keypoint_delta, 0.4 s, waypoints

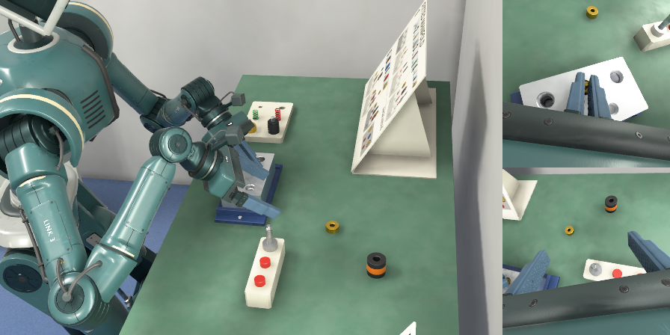R -31 764 998, 76 64 12, 15 0 -99, 110. L -61 863 1221, 56 65 -52, -68 0 -74, 7. Base. Camera 1799, -5 58 82, 100 8 0

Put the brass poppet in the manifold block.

R500500500 L500500500493500493507500507
